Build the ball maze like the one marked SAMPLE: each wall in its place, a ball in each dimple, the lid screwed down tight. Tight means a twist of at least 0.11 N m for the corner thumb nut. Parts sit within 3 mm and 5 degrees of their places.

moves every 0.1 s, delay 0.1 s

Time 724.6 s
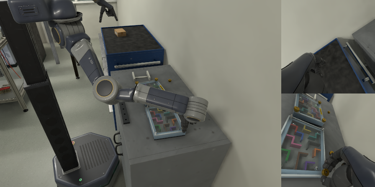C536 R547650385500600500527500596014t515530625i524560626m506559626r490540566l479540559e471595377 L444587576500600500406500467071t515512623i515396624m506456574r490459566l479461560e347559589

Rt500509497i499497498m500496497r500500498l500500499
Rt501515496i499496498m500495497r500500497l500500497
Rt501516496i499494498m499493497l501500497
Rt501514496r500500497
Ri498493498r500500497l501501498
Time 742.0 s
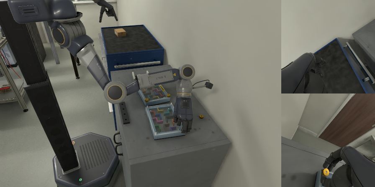C536 R547650385500600500491500400021t515527624i524563625m506563626r490543556l478542551e473612398 L444587576500600500406500467071t515512623i515396624m506456574r490459566l479461560e347559589

Rt500498500r500498507l500499504
Rm500501500r500500504l500499502
Rr500500504l501498504
Rr500500502l501499504
Rr500500502l501499503
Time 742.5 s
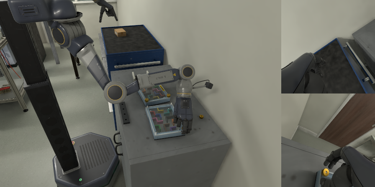C536 R547650385500600500491500400030t515524624i524569625m506570626r490541564l479539558e473612398 L444587576500600500406500467071t515512623i515396624m506456574r490459566l479461560e347559589

Rr500500502l500500502
hold
Rr500499501
hold
R499500500500499500500
R499500500500493500500
R499499499500484499500
R499499499500468499500e473512485
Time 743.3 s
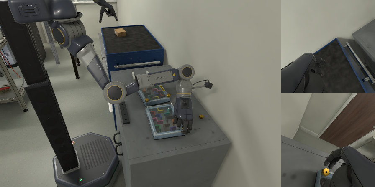C536 R547650385499600500495500400030t515524624i524569625m506570626r490540566l479539560e472612397 L444587576500600500406500467071t515512623i515396624m506456574r490459566l479461560e347559589

R499500499500455500500e464513481
R498500500500453500500e463512483
R499499500500456500500e466509487
R499499501500457500500e470506488
R499500501501457500500e474502487
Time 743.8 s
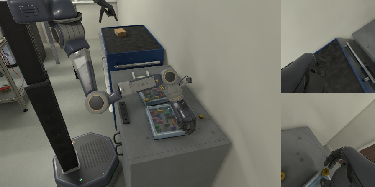C536 R547650385499600500565500424030t515524624i524569625m506570626r490540566l479539560e455618389 L444587576500600500406500467071t515512623i515396624m506456574r490459566l479461560e347559589

R499500499501457500500e479497485
R500499498500457499500e486492482
R499499498500457499500e493487481
R499499499501457500500
R499499499501456500500
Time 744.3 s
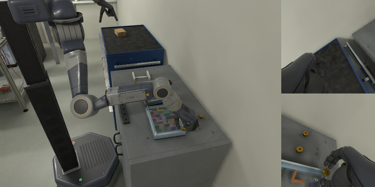C536 R547650385500600499600500504030t515524624i524569625m506570626r490540566l479539560e446614379 L444587576500600500406500467071t515512623i515396624m506456574r490459566l479461560e347558589

R500499499501456500500
R500500500501457500500
R499499500501457500500
R499499500500456500500
R499499500500459500500
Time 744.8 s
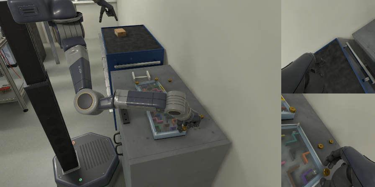C536 R547650384500600500565501576030t515524624i524569625m506570626r490540566l479539560e460602374 L445587576500600500406500467071t515512623i515396624m506456574r490459566l479461560e347559589

R499498500501468500500
R499498500501478499500
R499498500500489499500
hold
hold
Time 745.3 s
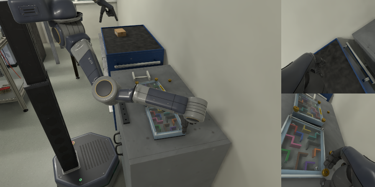C536 R547650385500600501527499596030t515524624i524569625m506570626r490540566l479539560e470595377 L445587576500600500406500467071t515512623i515396624m506456574r490459566l479461560e347559589

hold
hold
hold
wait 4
Rt500504500i500495500m500494500
hold
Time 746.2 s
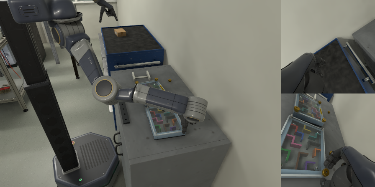C536 R547650385500600500527500596030t515524624i524569625m506570626r490540566l479539560e470595377 L444587576500600500406500467071t515512623i515396624m506456574r490459566l479461560e347559589

Rt500504500i500494500m500494500
Rt500504500i500494500m500494499
Ri500494500m500494500
Rt500504500i499494500m500494500
Rt500501500i499494500m500500499
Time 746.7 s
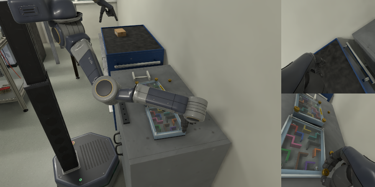C536 R547650385500600500527500596015t515530624i524560626m506560626r490540566l479539560e470595377 L444587576500600500406500467071t515512623i515396624m506456574r490459566l479461560e347559589

Rt500504499i499497499m500497498
Rt501513496i499494497m499493497r500500498l500500498
Rt502516495i498493497m499492497r500500497l501500497
Rr500500497
Rt502515496i498492497m500492497r500500497l501501497
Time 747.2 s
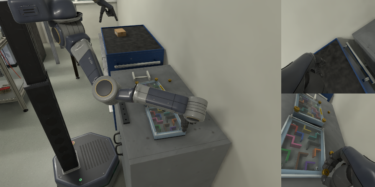C536 R547650385500600500527500596012t515532624i524559626m506559625r490540563l479539557e470595377 L444587576500600500406500467071t515512623i515396624m506456574r490459566l479461560e347559589

Ri499491497r500500497
Rr500500497l500500498
Rt501516495r500500497l500500498
hold
Rt501517494m500491496r500501497l500501498
Ri498490496l500501498
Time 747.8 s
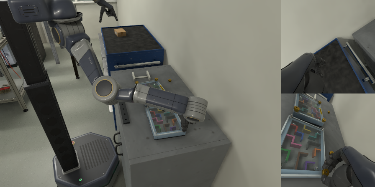C536 R547650385500600500527500596011t515532624i524558626m506559625r490540558l479540553e470595377 L445587576500600500406500467071t515512623i515396624m506456574r490459566l479461560e347559589

hold
Rt502518494r499501499l500501499
hold
Rr500501499l500501499
Rt502519493r500502499
R498499500500504500500i497490496m499490495
R498500500500510500500e490504495
R499500500500517500500t502520493i497489496e483509493
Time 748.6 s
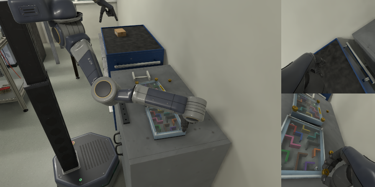C536 R547650385500600500531500595011t515532624i524558625m506558625r490543556l478542551e469596377 L445587576500600500406500467071t515512623i515396624m506456574r490459566l479461560e347559589

R499499500500523500500t503521493
R499499499500526500500m500490496
R499500500500527500500
R499500500500527500500
R498500500500527500500
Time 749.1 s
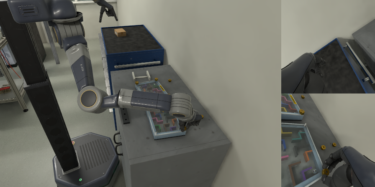C536 R547650385500600500573500568010t514533624i524558625m506558625r490543556l478542551e455605374 L444587576500600500406500467071t515512623i515396624m506456574r490459566l479461560e347558589

R498500500500527500500e480512501
R498500500500527500500
R498500500500527500500
R498500500500528500500
R499499500500528500500
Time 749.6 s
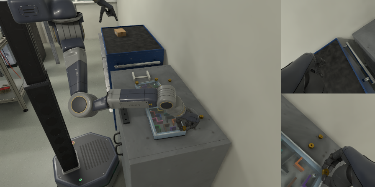C536 R547650384500600500596500528010t514533624i524558626m506558625r490543556l478542551e447611376 L444587576500600500406500467071t515512623i515396624m506456574r490459566l479461560e347559589

R499499500500527500500i497487495
R499500500500527500500e500508508
R499499500500527500500
R499499500500527500500
R499500500500528500500
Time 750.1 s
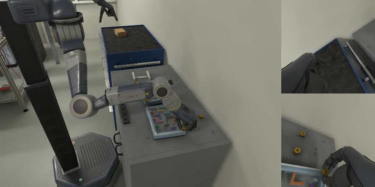C536 R547650385500600500597500476010t514533624i524558626m506558625r490543556l478542551e445616381 L444587576500600500406500467071t515512623i515396624m506456574r490459566l479461560e347559589

R499499500500528501500
R499499500500527501500e515500508
R499500500500527500500e516498507
R499499500500527500500e518497508
R499499500500527500500e521497508
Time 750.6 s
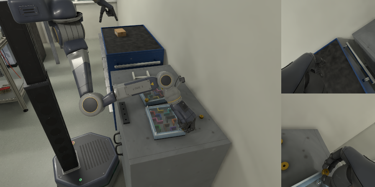C536 R547650385500600500572500431010t514533624i524558626m506558625r490543556l478542551e451618387 L444587576500600500406500467071t515512623i515396624m506456574r490459566l479461560e347558589

R500500500500527500500e522495508
R499499499500527500500
R499499499500527500500t504521492
R499500499500523500500
R499499499500518500500
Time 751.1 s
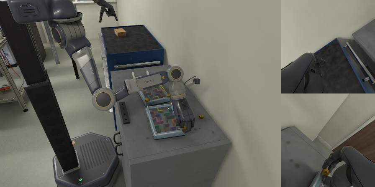C536 R547650385500600500529500404010t514533624i524558625m506558625r490543556l478542551e463616392 L444587576500600500406500467071t515512623i515396624m506456574r490459566l479461560e347559589

R499499500500510500500
R500500499500504500500
hold
hold
hold
hold
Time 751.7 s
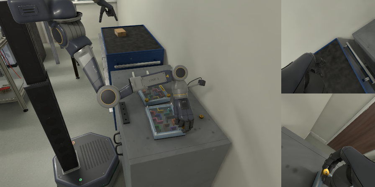C536 R547650385500600500516500401010t514532624i524558625m506558625r490543556l478542551e467614394 L444587576500600500406500467071t515512623i515396624m506456574r490459566l479461560e347559589

hold
Rt506522492
hold
hold
hold
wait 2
